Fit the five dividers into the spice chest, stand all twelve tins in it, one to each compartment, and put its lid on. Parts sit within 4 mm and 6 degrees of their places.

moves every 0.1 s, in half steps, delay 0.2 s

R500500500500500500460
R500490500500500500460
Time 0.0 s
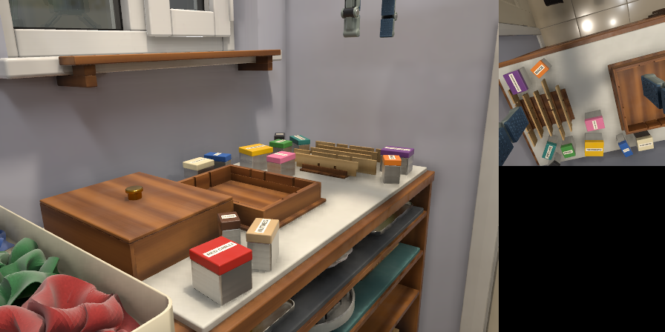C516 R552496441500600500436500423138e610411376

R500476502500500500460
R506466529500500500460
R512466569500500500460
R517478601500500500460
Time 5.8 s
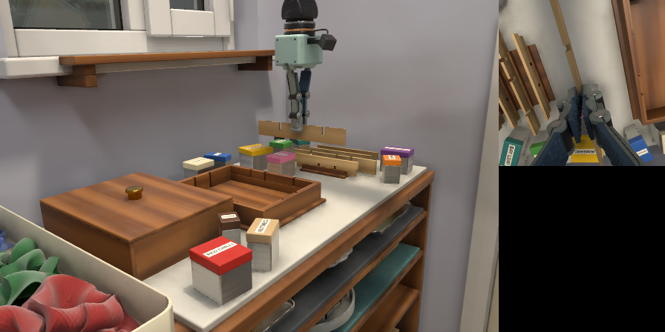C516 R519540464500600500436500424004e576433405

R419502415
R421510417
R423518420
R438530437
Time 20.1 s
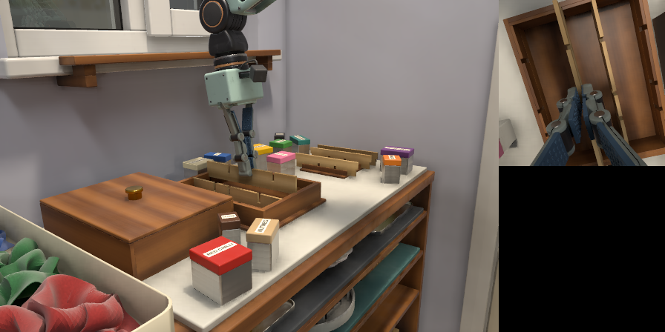C516 R496555439512599490436500423004e557450404

hold
R500510500
R502520500502500502500
R502526500
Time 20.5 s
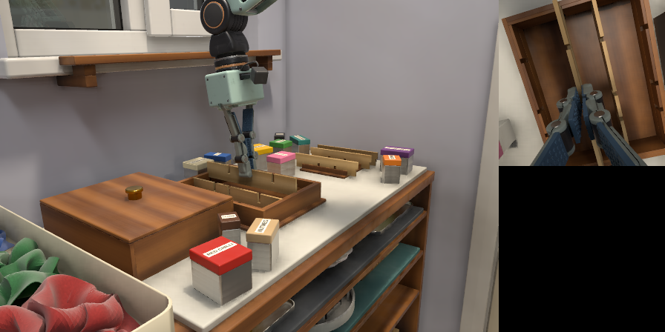C516 R496556439512599490436500423004e557450404

R500524500
R500518502
R500510500
R500504500
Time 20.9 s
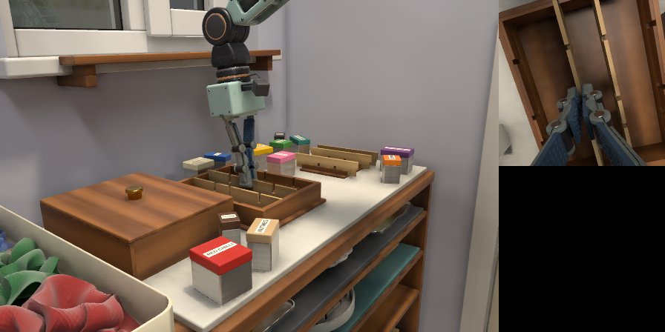C516 R496561439511599491436500423004e556452404

R500504500
hold
hold
R500502500500500500514
R500502500500500500507
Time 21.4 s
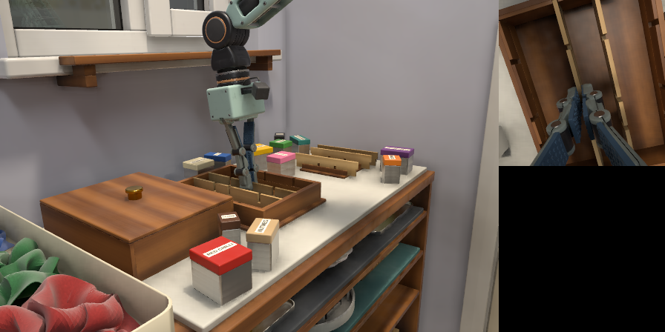C516 R496561439511599491436500423004e556452404

hold
hold
R500492500
R500476500
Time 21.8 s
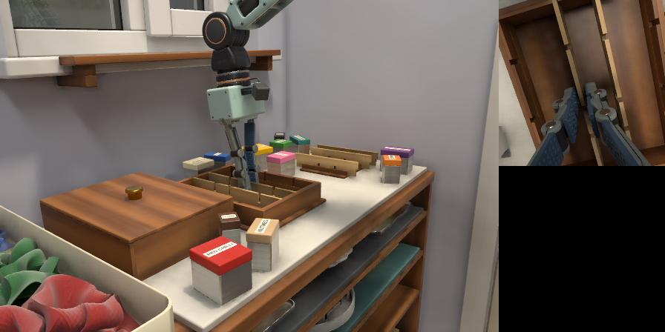C516 R496562439511599491436500423013e556452404

R502450502
R505418503
R524416525500500502504
R559446558
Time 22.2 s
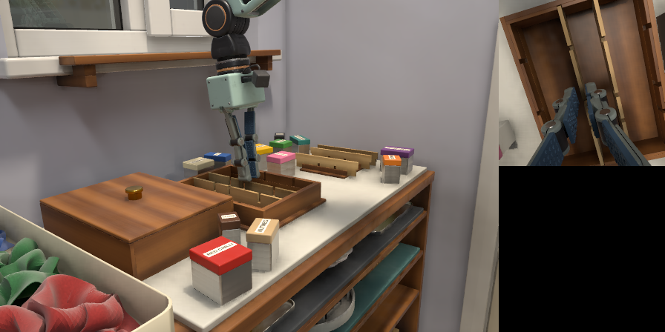C516 R496551439511599491436500423013e558447403

R583478585502500502500
R591490592503500504500
R590494590503500506500
R591500592505500505500
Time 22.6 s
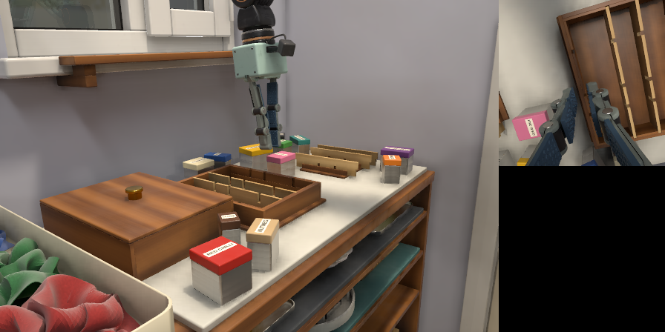C516 R512543455508599493436500423017e569440407

R591502592505500503500
R588500590505500503500
R588500590505500505500
R591502592505500505500
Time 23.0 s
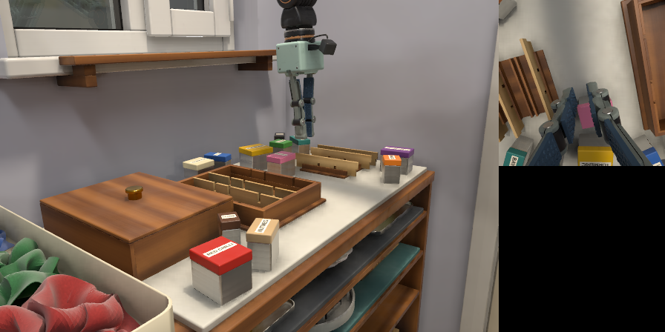C516 R532543475504600496436500423017e579437414

R588508590505500503500
R586516586505500503500
R574528574
R553542555502500502500
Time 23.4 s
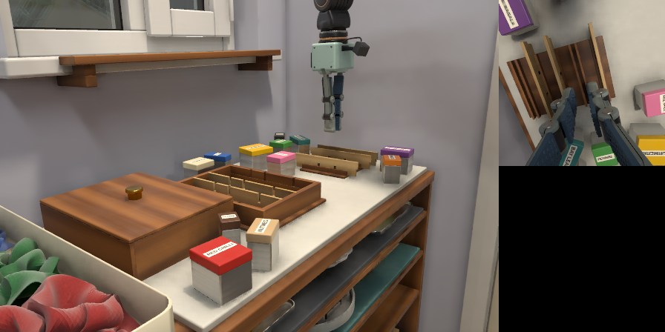C516 R552545494501600499436499423017e589440423

R531544534
R515534516
R503518504
R500508500
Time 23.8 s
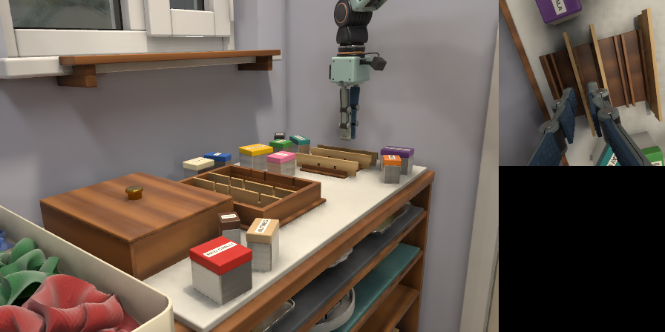C516 R560553503500600499436499423017e591445429

hold
hold
hold
R500510500
R500520500
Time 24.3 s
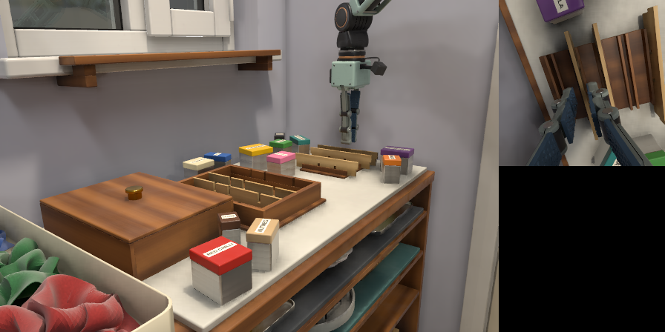C516 R560554503500600500436500423017e591446429

R500528500
R500528500
R500524500
R500518500
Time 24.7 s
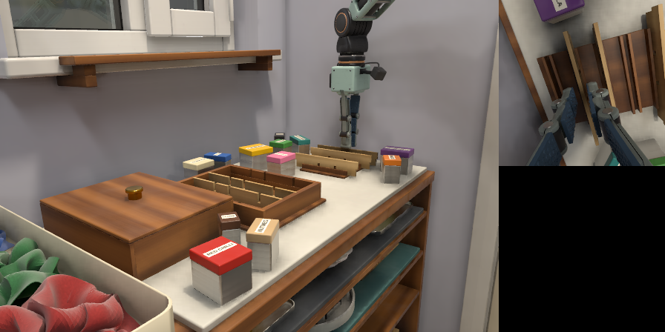C516 R560559503500600500436500423017e591448431

R500510500
R500504500
hold
R500500500500500500483
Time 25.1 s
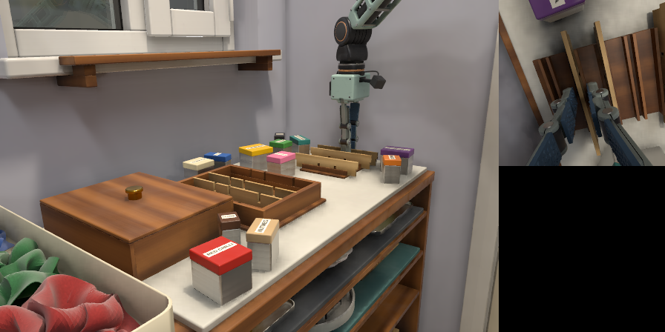C516 R560562503500600500436500423017e590449431

hold
hold
hold
hold
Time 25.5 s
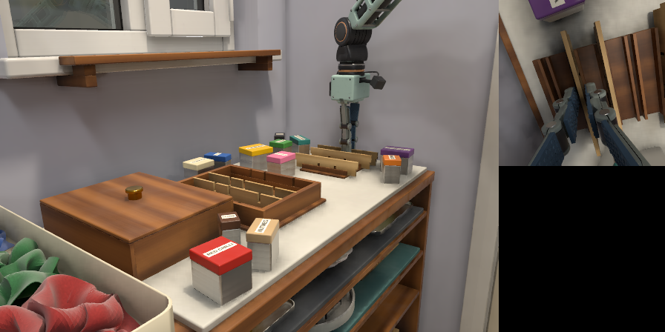C516 R560562502500600500436500423005e590449431

hold
hold
hold
R500486500
R500466498
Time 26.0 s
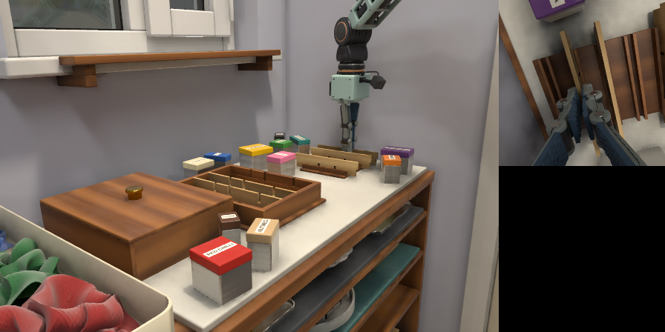C516 R560562503500600500436500423004e590449431

R497434496500502500500
R488414490500508500500
R456426466500522500500
R424460441500534500500
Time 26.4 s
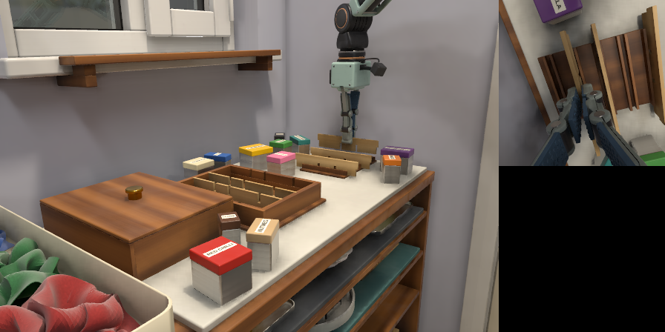C516 R559549502499600500434500425004e591443427

R408486427500544498500
R408494425498552500500
R410498428498556500500
R413498430498558500500
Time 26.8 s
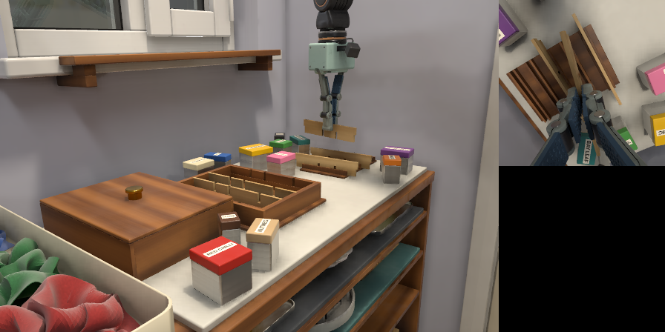C516 R540544487500600500413500450004e582438417

R410500428498562500500
R411500430500562502500
R413500432500562502500
R415500430500562500500
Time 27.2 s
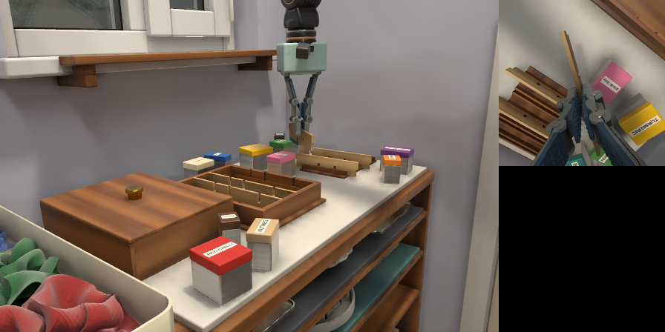C516 R521543472500600500400500493004e572438408

R413500430500560500500
R410502428500558500500
R408504429498554502500
R413510432500546502500
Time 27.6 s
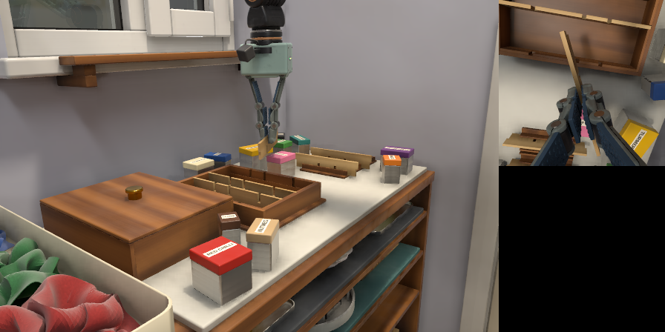C516 R502543457500600500407500538004e561442399

R426516440500536500500
R443520454500526500500
R466522473498514502500
R484520488
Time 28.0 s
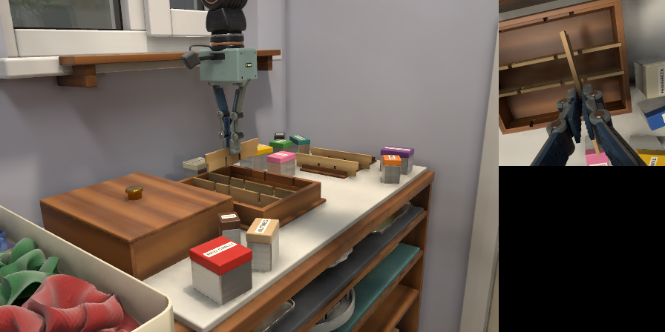C516 R485547444501600500422501562004e552449393

R495512497500502502500
hold
hold
hold
